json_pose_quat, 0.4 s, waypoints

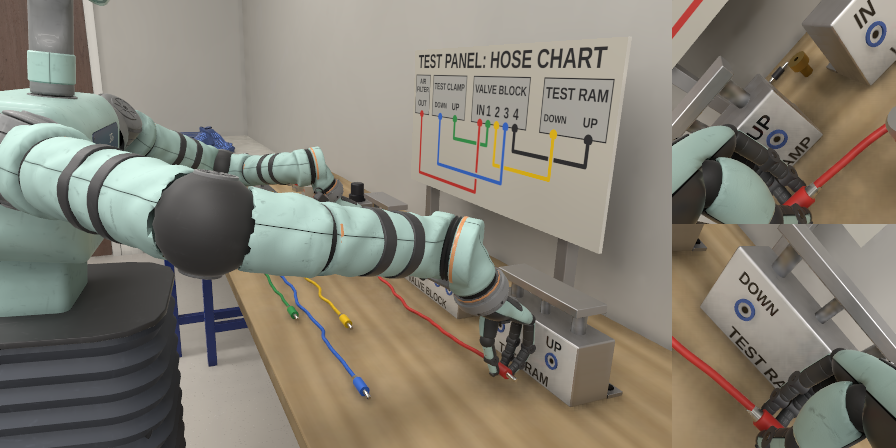R 633 -340 37, 0 0 -100, 99 16 0, 8, tips 12 26 105, 21 46 106, 5 47 106. L 556 196 38, 0 -1 -100, -99 -15 0, 8, tips 12 -25 105, 20 -46 106, 4 -46 105. Base. Camera 296 -924 411, 18 94 -27, 98 -19 0
{"right": {"position": [0.633, -0.340, 0.037], "rotation": [0.000, 0.648, 0.762, 0.000], "gripper": 0.008, "thumb": [0.012, 0.026, 0.105], "index": [0.021, 0.046, 0.106], "middle": [0.005, 0.047, 0.106]}, "left": {"position": [0.556, 0.196, 0.038], "rotation": [0.001, 0.759, -0.651, 0.004], "gripper": 0.008, "thumb": [0.012, -0.025, 0.105], "index": [0.020, -0.046, 0.106], "middle": [0.004, -0.046, 0.105]}, "base": [0.000, 0.000, 0.000]}

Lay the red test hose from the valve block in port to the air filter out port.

{"right": {"position": [0.619, -0.342, 0.131], "rotation": [0.000, 0.655, 0.756, -0.001], "gripper": 0.000, "thumb": [0.015, 0.048, 0.097], "index": [0.018, 0.036, 0.102], "middle": [0.005, 0.039, 0.101]}, "left": {"position": [0.542, 0.197, 0.132], "rotation": [0.001, 0.756, -0.655, 0.001], "gripper": 0.000, "thumb": [0.015, -0.047, 0.097], "index": [0.017, -0.035, 0.102], "middle": [0.004, -0.039, 0.102]}}
